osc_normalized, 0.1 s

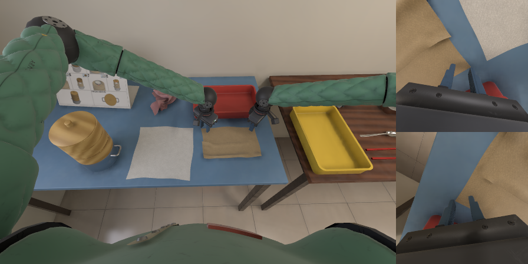R 672 -287 25, 0 0 -100, -73 69 0, 32. L 663 -36 28, 0 0 -100, 68 73 0, 32. Base. Head 0 55. Camera 138 -4 753, 57 0 -82, 0 -100 0

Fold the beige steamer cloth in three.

[0.004, 0.000, -0.021, 0.000, 0.000, 0.000, 0.42, -0.001, 0.004, -0.027, 0.000, 0.000, 0.000, 0.42, 0.000, 0.000, 0.000, 0.000, 0.000]
